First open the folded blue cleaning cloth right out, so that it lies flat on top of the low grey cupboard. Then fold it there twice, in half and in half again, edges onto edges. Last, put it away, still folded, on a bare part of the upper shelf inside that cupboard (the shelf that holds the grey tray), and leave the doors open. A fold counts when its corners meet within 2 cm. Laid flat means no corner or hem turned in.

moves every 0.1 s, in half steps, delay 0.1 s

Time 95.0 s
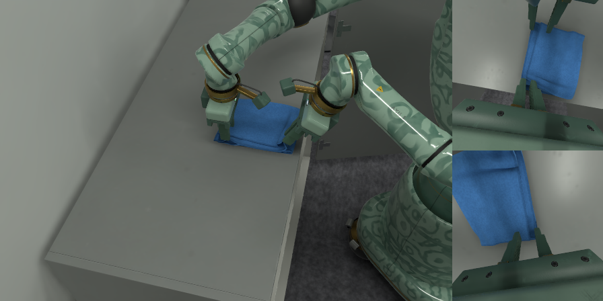C550 R492685420502599510474510404028e533640472 L525681407455588512526500597002e599645350

R501514502 L502526501500500500497
R502512499 L500524500
R502508499 L500516500
hold
L502500499
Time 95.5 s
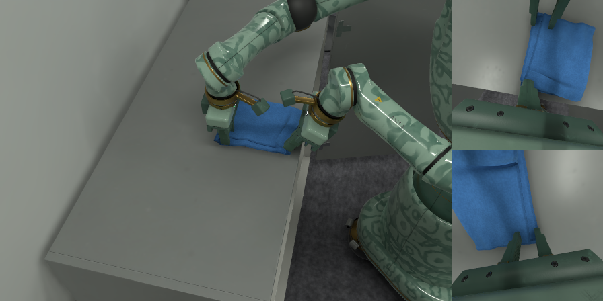C550 R492688420502599510474511404028e534642471 L525688407455588512526500597000e600649350

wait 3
L500500500
L500502500
R500502500
L502502501
hold
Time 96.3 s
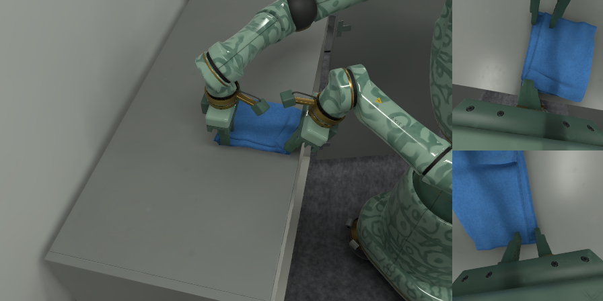C550 R492689420502599510474511404028e534642471 L525688407455588512526500597000e600649350

hold
hold
hold
L500502500
hold
hold
R502502499 L500500500
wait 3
R500500500499500498497
R498500501501500498500 L500502500
R498502499504500499497
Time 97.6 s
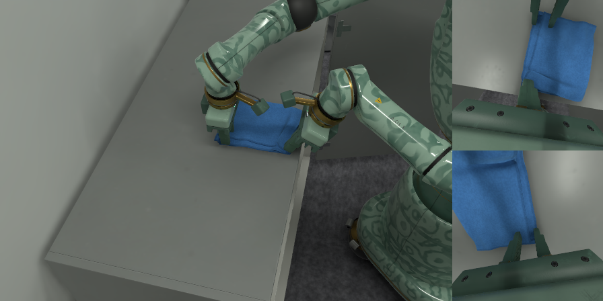C550 R492689420503599510474511404025e534642471 L525688407455588512526500597000e600649350

R497500497
R497500497504500499496
R495502497
R495500497504500499497
hold
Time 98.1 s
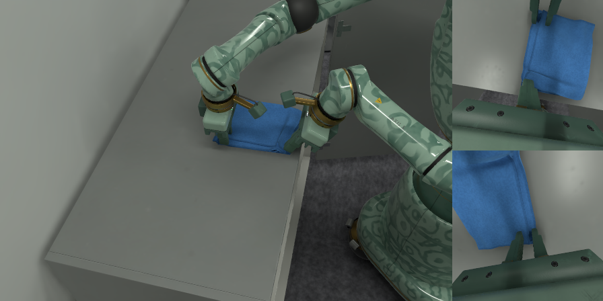C550 R491689419504599513474514404016e534641467 L525688407455588512526500597000e601649350

R498500499502500499500
hold
hold
hold
L500474500
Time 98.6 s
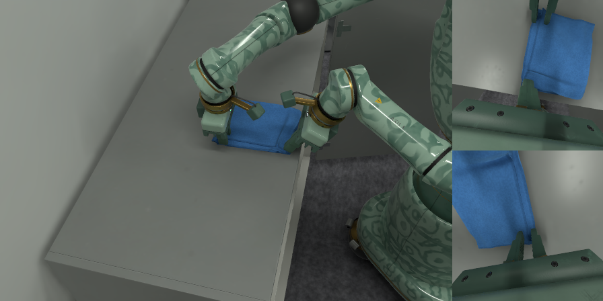C550 R490689419505599515474516405016e534640465 L525688407455588512526500597000e600649350

L494452502
L464458513
L439482520
L447512520
L474532510
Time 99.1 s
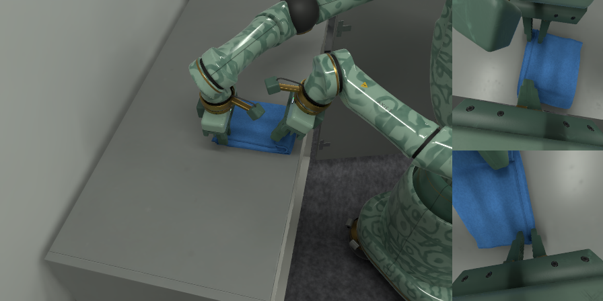C550 R490689419505599515474515405016e534640465 L516682410455589512526500597000e596643356

L504528499
L527514494
L537506491
L539504491
L535502492
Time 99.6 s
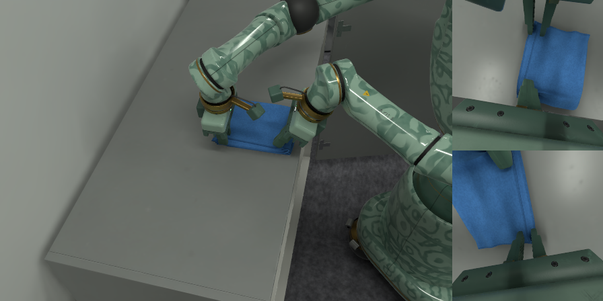C550 R490689419505599515474515405016e534640465 L520687409455588512526500597000e598647355

L529500491
L517500495
hold
L502502499
hold
hold
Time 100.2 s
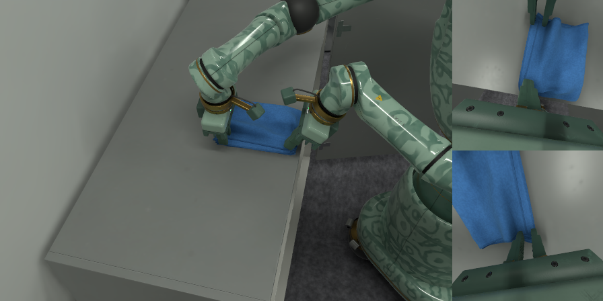C550 R490689419505599515474515405016e534640465 L525687408455588512526500597000e600649350

hold
hold
L502502501
hold
L500502500
L500502500
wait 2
R501484502 L495486497
R501468502 L483472492
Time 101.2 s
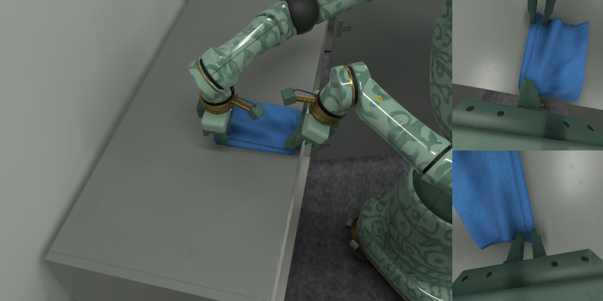C550 R490689419505599515474515405016e534640465 L525687408455588512526500597000e600649350

R501460502 L465480487
R502464501 L456500486
R501476502 L470516490
R501486502 L489520497
L500514500
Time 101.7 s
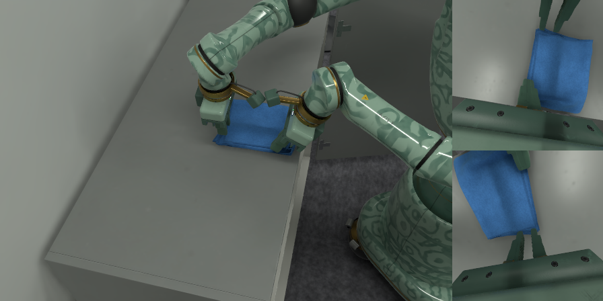C550 R490681419505599515474515405016e532636467 L517685405455589512526500597000e598646354

hold
hold
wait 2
L502502499
hold
L500502500
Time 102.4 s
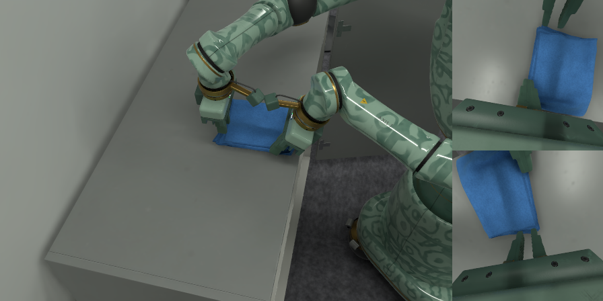C550 R490680419505599515474515405016e532635467 L517687405455588512526500597000e598647354

hold
L501502502
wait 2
R514516498501500502494 L502502499
R526532496
R520534498500502500496
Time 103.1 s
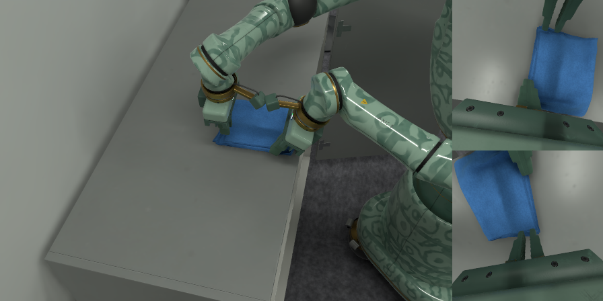C550 R492682419504599515474516405010e532636467 L517688405455588512526500597000e598647354

R510528499
R504516499500500500497
hold
R500500500
hold
hold
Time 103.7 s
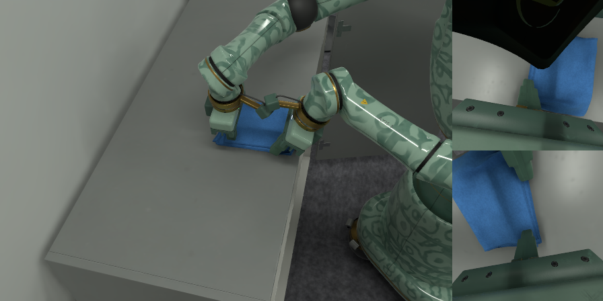C550 R494687418504599515474516405000e533640468 L517688405455588512526500597000e598647354

hold
hold
hold
R500500500
hold
R502502499
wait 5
R501500502
hold
hold
R500502500
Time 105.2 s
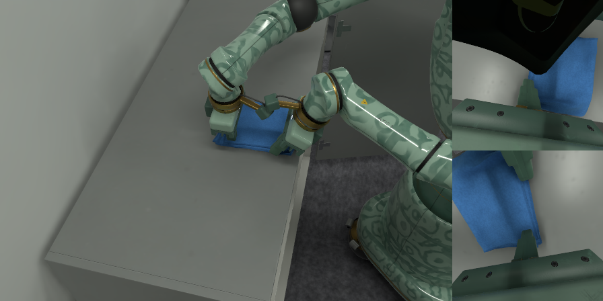C550 R494688418504599515474516405000e533641468 L517688405455588512526500597000e598647354

hold
hold
hold
R494500502
R488500503
R483500505
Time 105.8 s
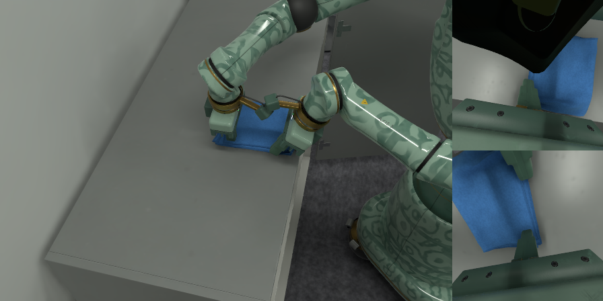C550 R494688419504599515474516405000e533641468 L517688405455588512526500597000e598647354

R481500506500500500500
R483500505
R485500505
hold
hold
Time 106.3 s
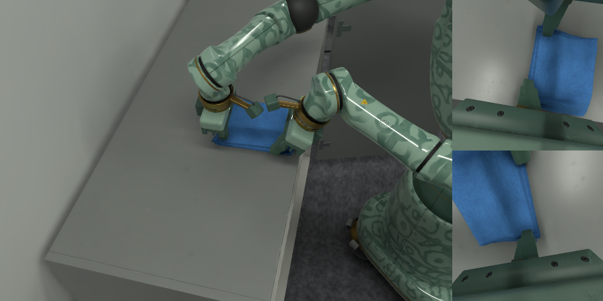C550 R490688420505599515474516405000e533640466 L517688405455588512526500597000e598647354

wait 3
R500500500
hold
hold
R502486499 L491488498
R508474498 L481478499
R521482494 L468486503
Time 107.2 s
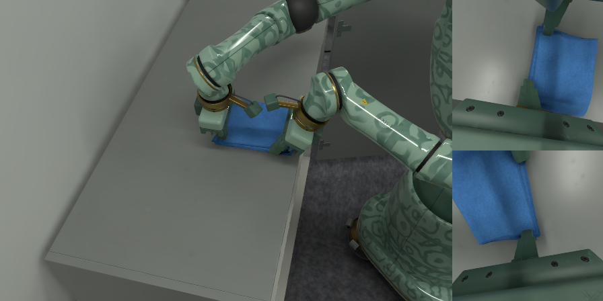C550 R489687420504599515474516405000e533639466 L516687405455588512526500597000e598646354

R533500490 L461502509
R525514493 L473512508
R510518497 L490516503
R502512499
L502504499
